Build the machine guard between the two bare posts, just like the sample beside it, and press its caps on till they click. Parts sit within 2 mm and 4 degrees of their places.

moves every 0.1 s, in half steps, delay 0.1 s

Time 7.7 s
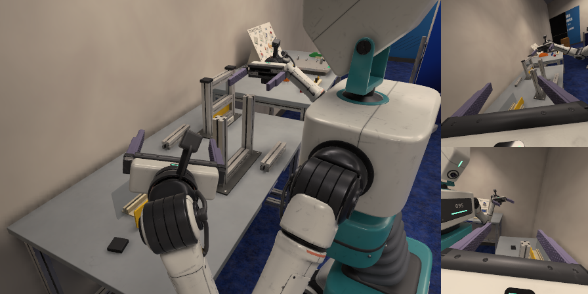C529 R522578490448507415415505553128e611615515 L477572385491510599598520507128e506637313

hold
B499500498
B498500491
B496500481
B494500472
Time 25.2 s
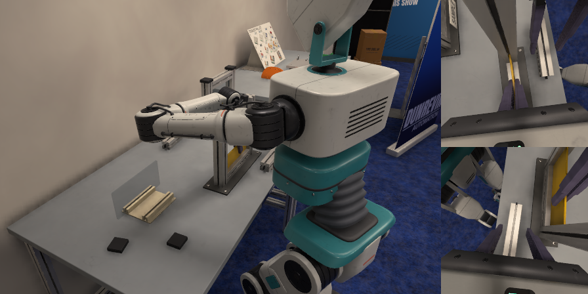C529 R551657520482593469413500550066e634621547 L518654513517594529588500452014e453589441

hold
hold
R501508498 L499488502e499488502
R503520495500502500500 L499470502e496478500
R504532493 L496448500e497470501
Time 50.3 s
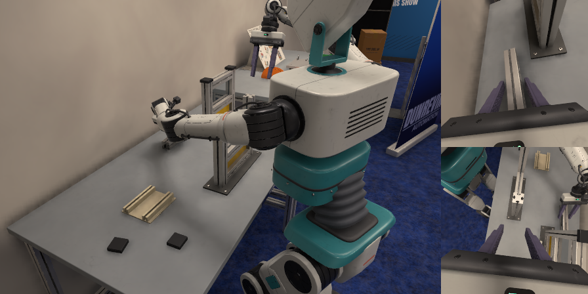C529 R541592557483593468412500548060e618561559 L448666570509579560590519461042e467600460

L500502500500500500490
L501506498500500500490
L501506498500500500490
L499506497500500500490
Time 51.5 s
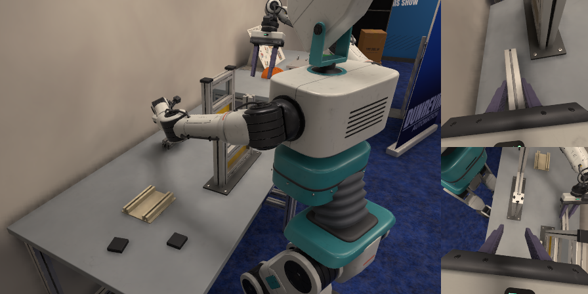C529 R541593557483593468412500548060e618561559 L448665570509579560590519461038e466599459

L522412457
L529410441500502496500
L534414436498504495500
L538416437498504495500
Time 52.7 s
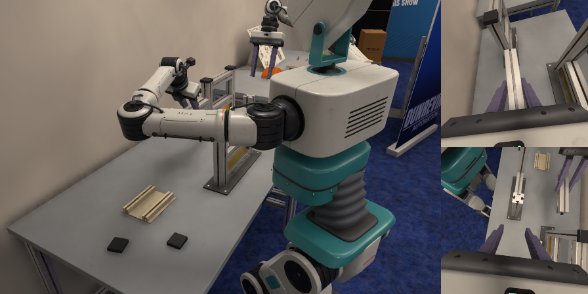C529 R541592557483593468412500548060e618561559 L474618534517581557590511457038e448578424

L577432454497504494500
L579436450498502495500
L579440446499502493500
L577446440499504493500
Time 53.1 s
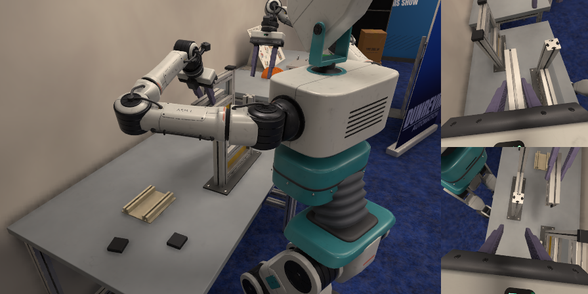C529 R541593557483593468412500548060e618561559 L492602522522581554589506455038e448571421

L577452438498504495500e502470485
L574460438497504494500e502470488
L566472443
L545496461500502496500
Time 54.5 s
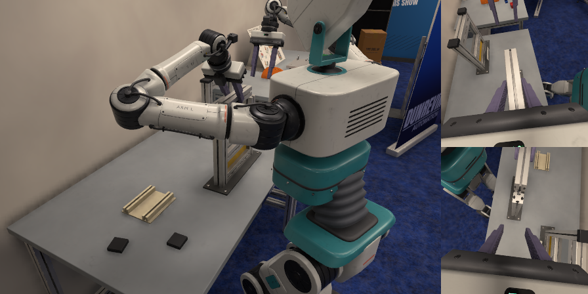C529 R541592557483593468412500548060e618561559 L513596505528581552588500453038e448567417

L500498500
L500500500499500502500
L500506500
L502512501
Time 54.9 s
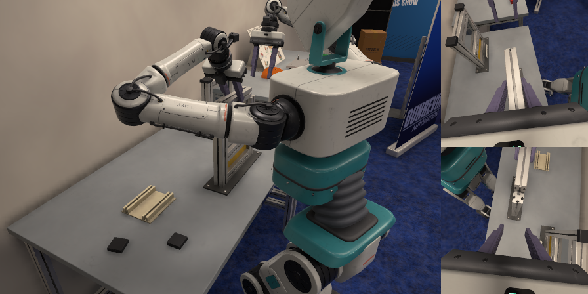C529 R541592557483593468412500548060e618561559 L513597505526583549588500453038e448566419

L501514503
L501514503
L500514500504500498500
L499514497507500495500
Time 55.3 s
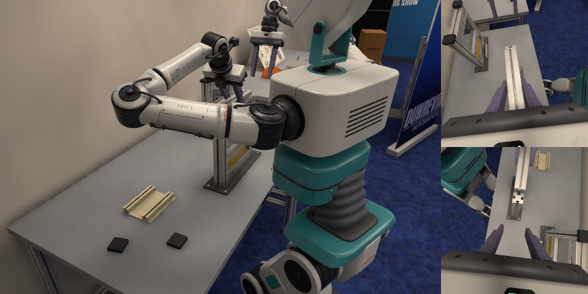C529 R541592557483593468412500548060e618561559 L513600506527582550588500453038e448568419

L499508497506500497500
hold
hold
hold
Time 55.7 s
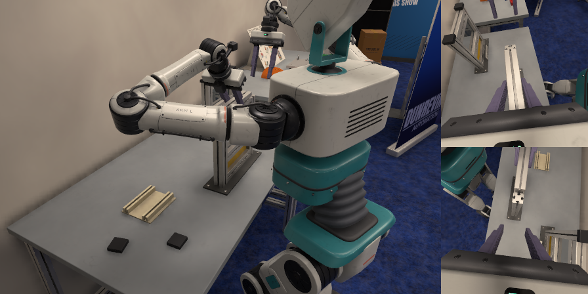C529 R541592557483593468412500548060e618561559 L513602505528581552588500453038e447569416

hold
L500516500
L500534500
L500536500
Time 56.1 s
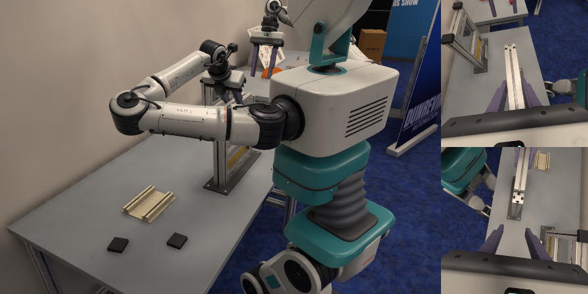C529 R541592557483593468412500548060e618561559 L513604506528581552588501452038e447570416

L501526498
L501522498
L501518498
L501508498
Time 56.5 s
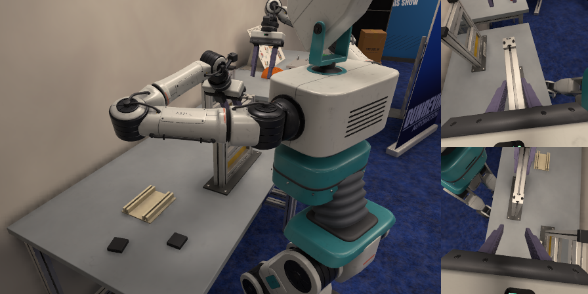C529 R541592557483593468412500548060e618561559 L513611505528581552588501452038e447573415

hold
hold
L500498500500500500500
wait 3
L500500500500500500522
hold
hold
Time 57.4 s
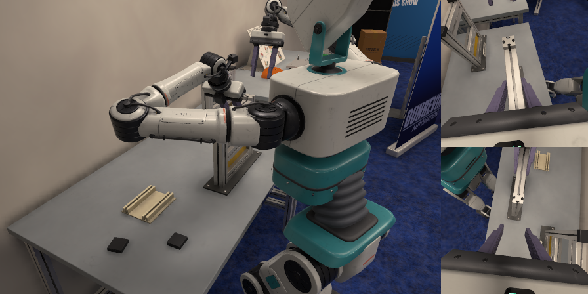C529 R541592557483593468412500548060e618561559 L513611505528581552588501452046e447574415

hold
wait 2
L500494500
L500476500
L497454494
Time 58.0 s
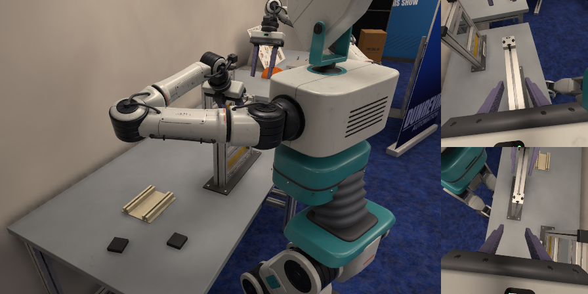C529 R541592557483593468412500548060e618561559 L513611505528581552588501452060e447574415

L488438480
L474436460
L459454435498500499500
L447476415497500501504
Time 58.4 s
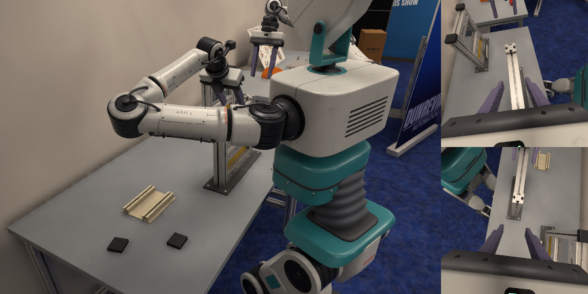C529 R541593557483593468412500548060e618561559 L510599501528581552588501452060e447570410

L440494406497500501500
L441506405495500502503
L443520406492498502500
L442532407491498504500
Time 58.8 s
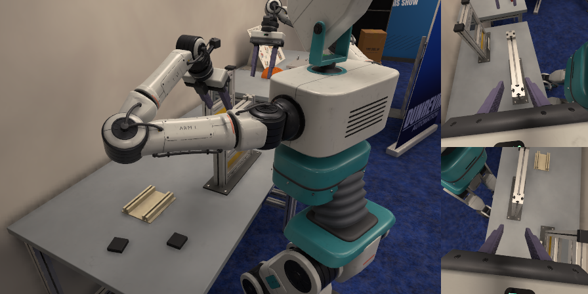C529 R541592557483593468412500548060e618561559 L497596479527582551588500453064e454574379

L444544408490500506500
L444548413490498506503
Re500498500 L442554419488498505500e568512421
L443560422489498503504e565512433
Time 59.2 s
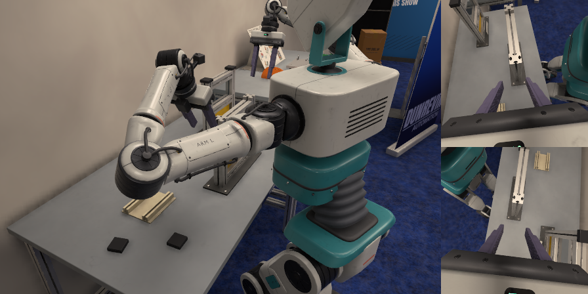C529 R541592557483593468412500548060e618561559 L486604462524585547589501454063e466576361

L443566426491498504500
L447572427490498506500
L455574429490498506500
L466580430490498506503
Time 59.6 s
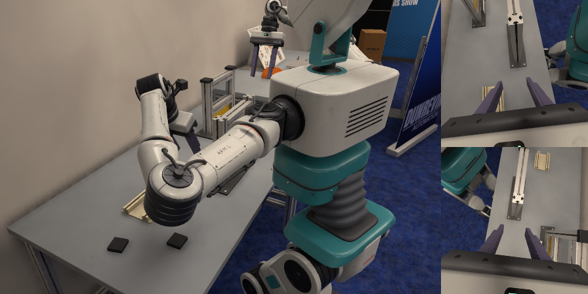C529 R541592557483593468412500548060e618560559 L474618445521589541589500455067e481577348

L478586430491498504500e556500470
L487588433494498503500e557502472
L494590437495500504500e555496476
L501590436494500503500e547492483
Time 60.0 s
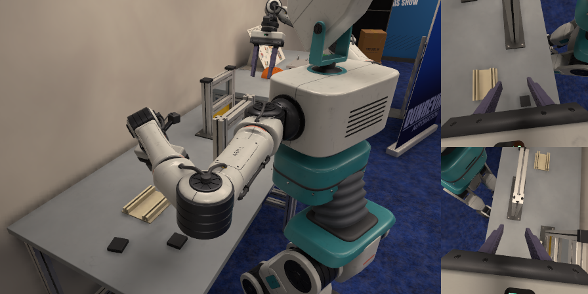C529 R541592557483593468412500548060e618560559 L468639429518591537590500456070e497576340

L500588438494498503500e540494486
L499580444495498504505e534496489
L501562457496500502500e519498495
L501538473
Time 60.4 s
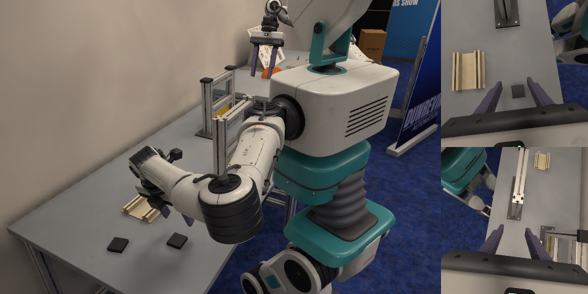C529 R541592557483593468412500548060e618560559 L469656417516593534590500456070e503575338

L500516488497498501500
L500504496
L500500500499500502497
hold
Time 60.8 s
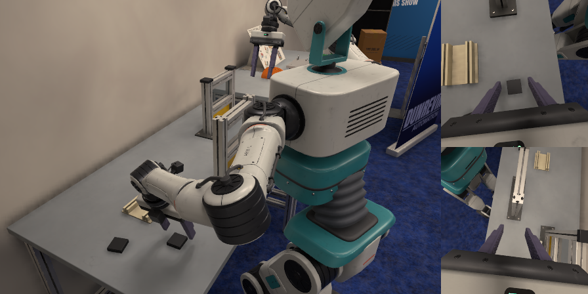C529 R541592557483593468412500548060e618560559 L469661413516593533590500457075e505575337

hold
hold
hold
hold
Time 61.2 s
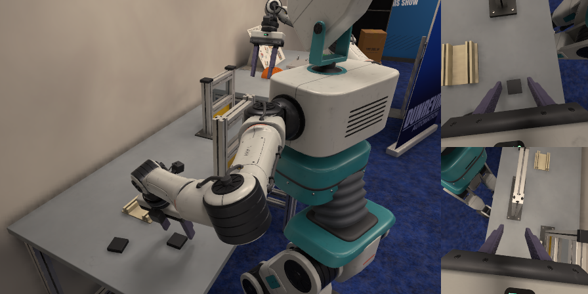C529 R541592557483593468412500548060e618560559 L469661413515593532590500457072e505575337

L498510499
L494520499
L494526499
L498528499
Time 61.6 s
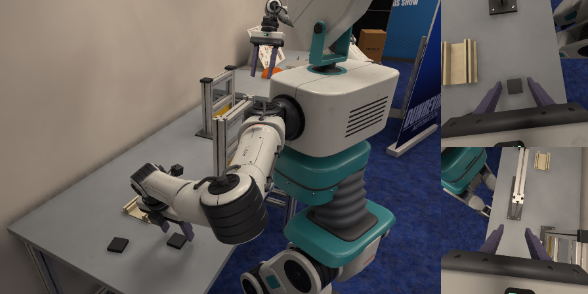C529 R541592557483593468412500548060e618560559 L468664413515593532590500457072e504575337

L500526500
L500518500
L500510500
hold
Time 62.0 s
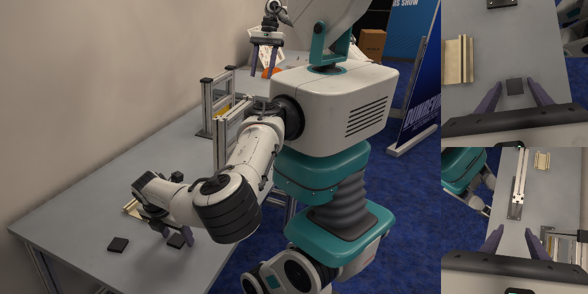C529 R541592557483593468412500548060e618560559 L468669413515593532590500457072e501576338

hold
L500502500500500500460
L500502500500500500460
L500502500500500500460
hold
L500502500500500500460
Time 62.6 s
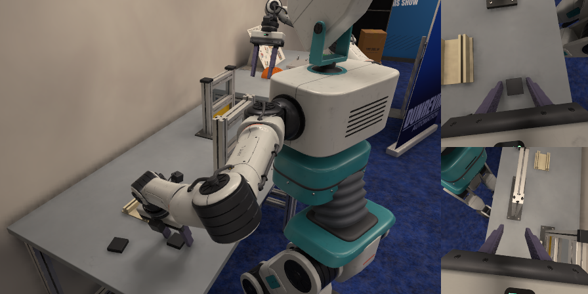C529 R541592557483593468412500548060e618560559 L468669413516593532590500457053e501576338

L503502499500500500490
L501502498500500500490
L500502500500500500490
L500502500
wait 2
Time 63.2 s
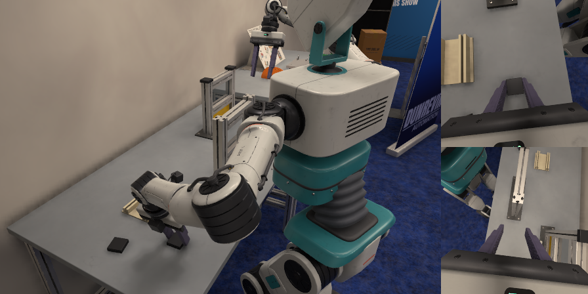C529 R541592557483593468412500548060e618560559 L468669413515593532590500457043e501576338

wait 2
L500484500e511506497
L501462503
L500436516
L498418531
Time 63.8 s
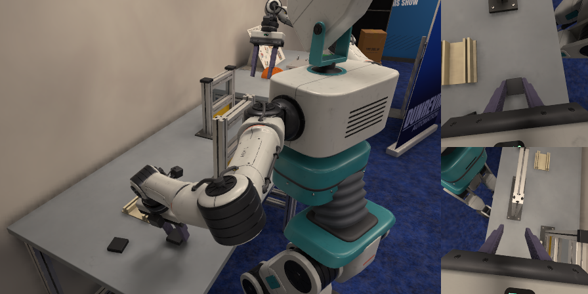C529 R541592557483593468412500548060e618561559 L468663414515593532590500457043e503576338

L499410543501502498500e484500505
L499408546e470506513
Re500496500 L498408547501502498500e460504514
Re500496500 L501410551e450504520
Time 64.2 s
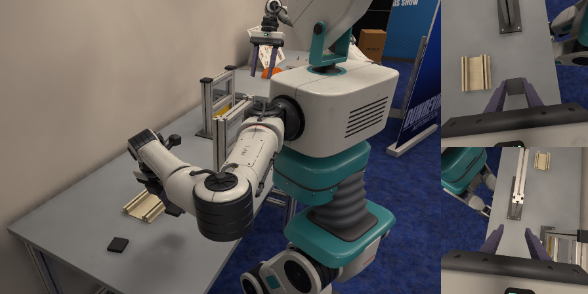C529 R541592557483593468412500548060e618561559 L467644423516593532590500456043e500575339

L505412556500502500500e441506527
L509414560
L515422566501502498500
L521428572
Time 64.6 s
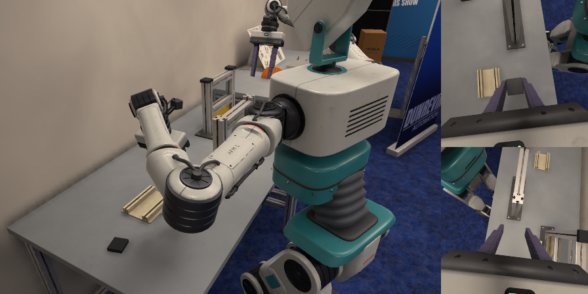C529 R541592557483593468412500548060e619560559 L469623437516594531589500455043e483576346

L529430574501502498500
L538432574
L546438572
L552442571
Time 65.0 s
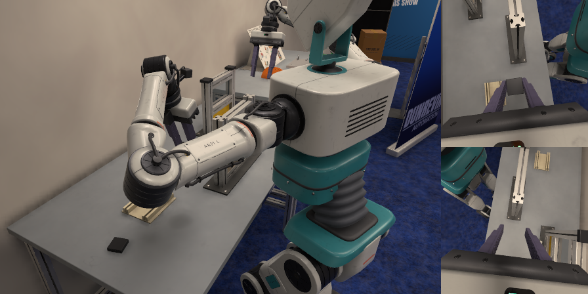C529 R541592557483593468412500548060e619560559 L476610451516594531589500454043e469575358

L556448571
L558454572501502498500
L561462576
L560470577e464474620
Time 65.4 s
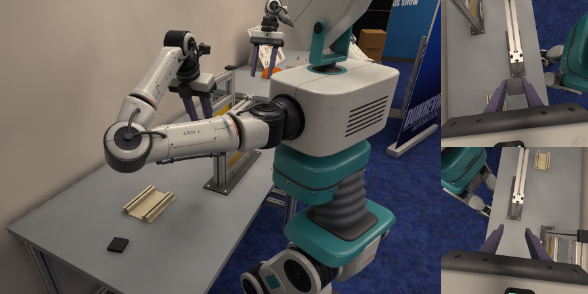C529 R541592557483593468412500548060e619560559 L489598468517594531588499453043e451572388

L558478572502502501500
L551486564
L533506539
L515522518
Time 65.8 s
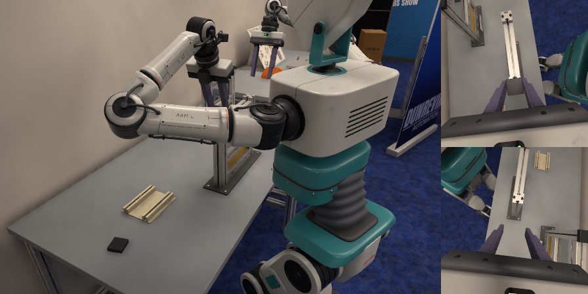C529 R541592557483593468412500548060e618560559 L499595481516594531588500453043e448568406

L504520505
L500508500501500498500
hold
hold
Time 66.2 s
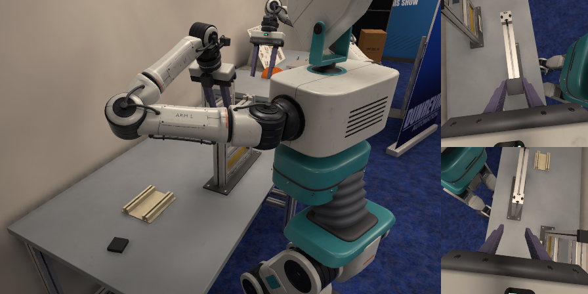C529 R541592557483593468412500548060e618560559 L500598482517593532588500453043e447569408

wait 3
L500508500499500502500
L500516500497500501500
L500520500
L500518500
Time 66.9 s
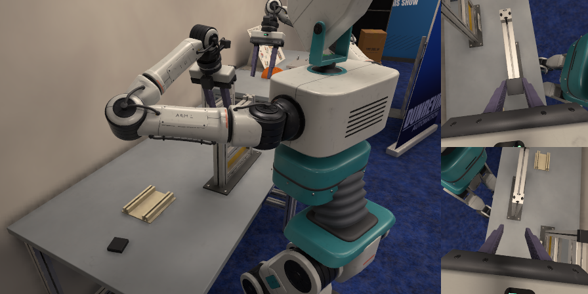C529 R541592557483593468412500548060e618560559 L500600482517594531588500453043e447569408

L501518498
L501518498
L503520499
L503518499
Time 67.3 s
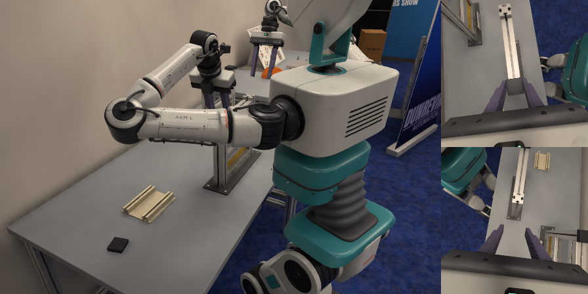C529 R541592557483593468412500548060e618560559 L500603482517593532588500453043e447571406

L503518499497500501500
hold
L503510499
L503504499
L503502499
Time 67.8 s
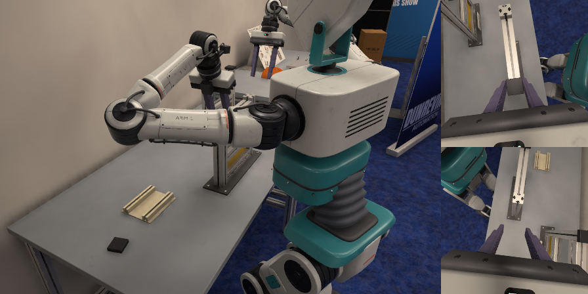C529 R541593557483593468412500548060e618560559 L500603482517593531588500453043e447571406

hold
hold
hold
L503502499497500501519
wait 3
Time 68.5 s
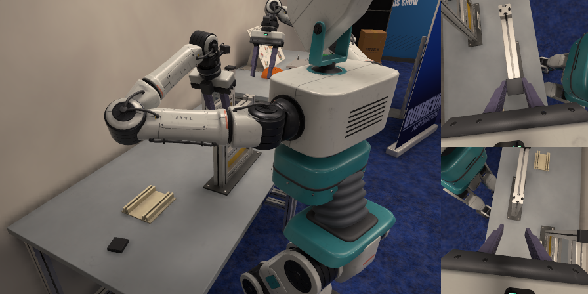C529 R541592557483593468412500548060e618560559 L500603482517593531588500453043e447571407

hold
hold
L500496500
L498480499
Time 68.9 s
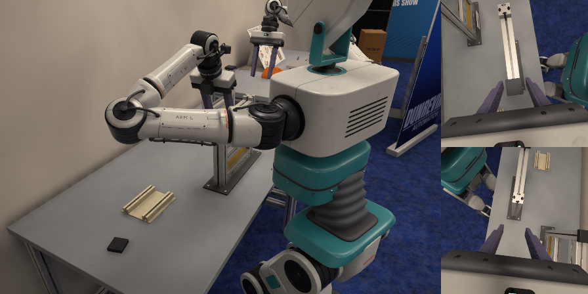C529 R541592557483593468412500548060e618560559 L501604482516594530588500453062e447571407

L494462494500496500500
L481454478502484501500
L466454458502472501504
L457458446502466501500
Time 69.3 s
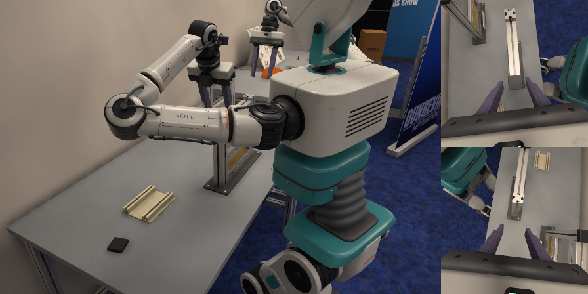C529 R541593557483593468412500548060e618560559 L498596479514594532592500460062e448569406

L450466442500464500500
L443476438500464500500
L438486435502464501500
L432498429501464503500
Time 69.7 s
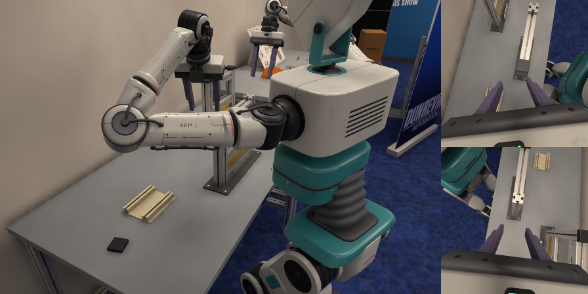C529 R541592557483593468412500548060e618560559 L486589465504593536599501486066e450568391

L428506425499464502500
L427514426500464500500
L428520432502464501500
L432530438501464503500e556524421
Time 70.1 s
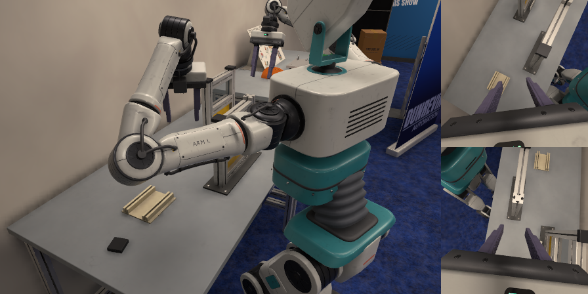C529 R541592557483593468412500548060e618560559 L471591449494593537599501514066e460574369

L436538443499464502504e559524432
L437548448499464502500e561524440
L441556455501464503500e561520449
L444564461501464503500
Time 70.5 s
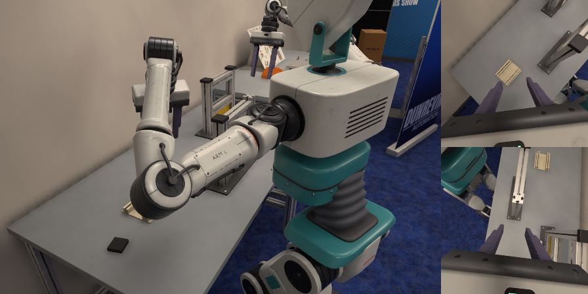C529 R541593557483593468412500548060e618560559 L457600437483592534592501540070e473579354

L446570465502464501500
L449574464502464501500
L452576463501464503500
L455580465501464503500e542502478
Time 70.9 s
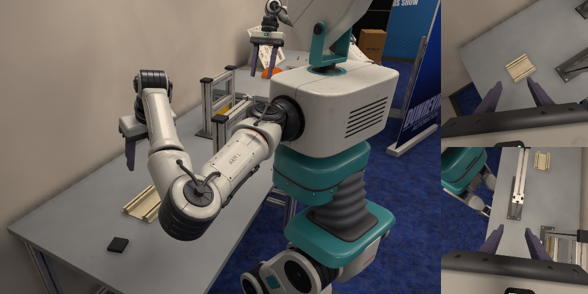C529 R541592557483593468412500548060e618560559 L445616429474592530577501563070e486581345

L458582465502464501500e535504483
L459584463503462502500e529500489
L459586463502462504500e520498493
L463586463501464503500e508496498
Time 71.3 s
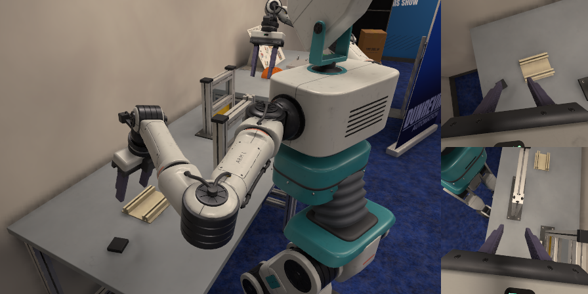C529 R541592557483593468412500548060e618560559 L436634421466591522557501582070e494581341

L463586463502464501505e499498502
Re500500500 L463586463502464501500e491502504
L464582466502466501500e485504506
L474564474501474503496e483506509
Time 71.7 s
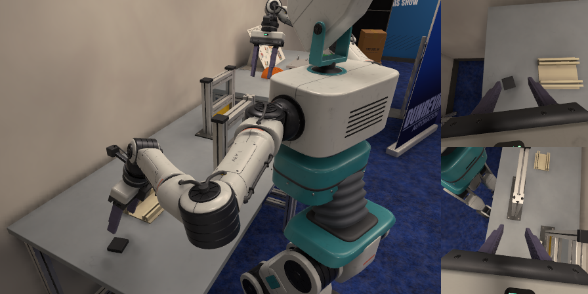C529 R541592557483593468412500548060e618560559 L428653413461591513533500594075e494581341

L483542481501482503500
L492520491
L497506498500498500507
hold
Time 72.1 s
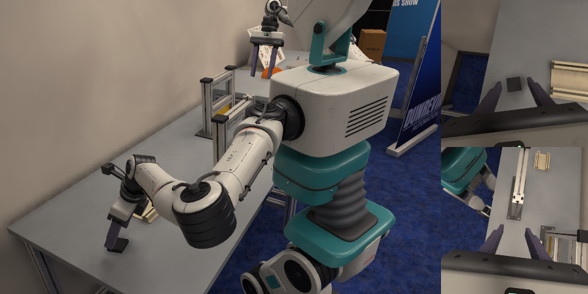C529 R541592557483593468412500548060e618560559 L424661409459591509522500598071e492582342

hold
hold
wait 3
L494510499
L489520496
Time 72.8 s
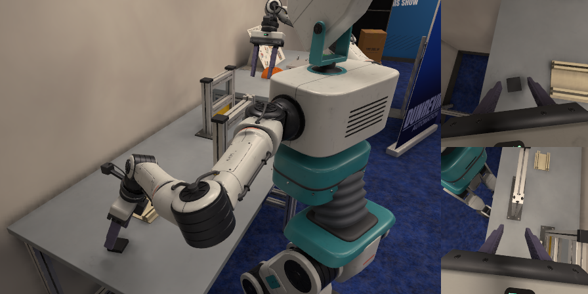C529 R541592557483593468412500548060e618560559 L424662409459591509522500598072e491582342

L489526496
L495530497
L498526499
L500520500
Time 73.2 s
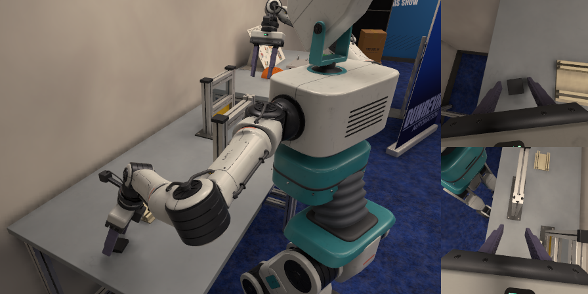C529 R541592557483593468412500548060e618560559 L422667408459591509522500598072e490582343

L500510500
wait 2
L500500500500500500460
L500500500500500500460
L500500500500500500460
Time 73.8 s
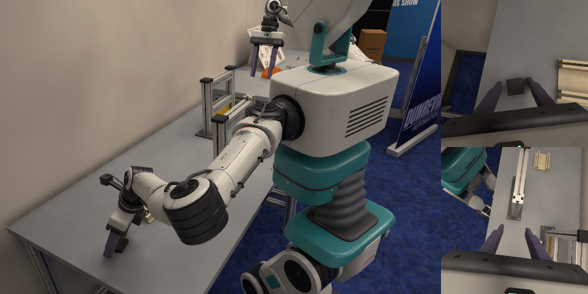C529 R541592557483593468412500548060e618560559 L422669409459591509522500598072e489582343

L500500500500500500460
L500500500500500500460
L500500500500500500490
L500500500500500500490
L500500500500500500490
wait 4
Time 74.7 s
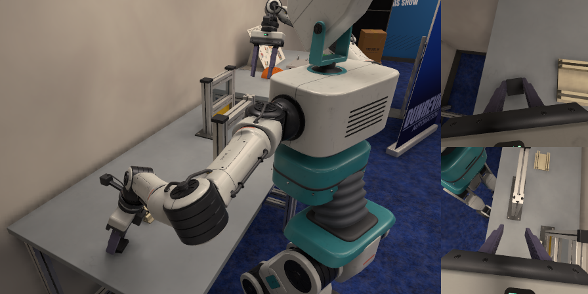C529 R541592557483593468412500548060e618560559 L422669409459591509522500598043e489582343

L500482500
L502460505500502500500
L510444531500512500500e504498498
L519436559500522500500e490502506
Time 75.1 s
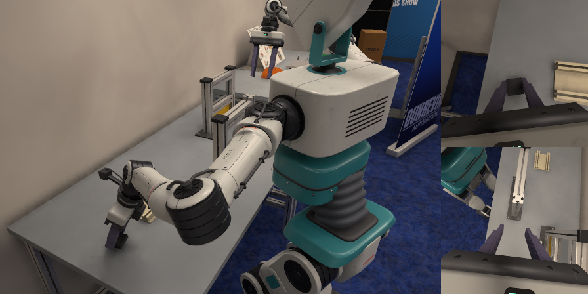C529 R541592557483593468412500548060e618560559 L423661411459591511526500597043e490581343

L524432576500528500500e476500514
L525434581500532500500e471502516
L529438583500534500500
L532438582500534500500
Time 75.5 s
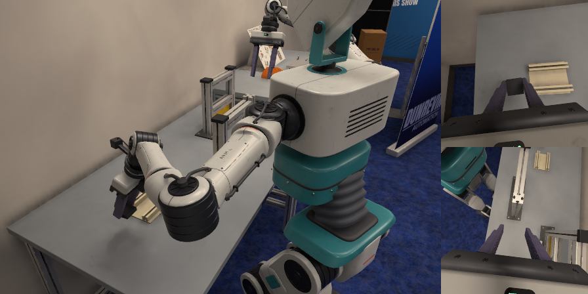C529 R541592557483593468412500548060e618560559 L428649426462591519544500590043e486581345

L535440584501534498500
L537442585501534498500
L540444584500534500500
L542446584500534500500
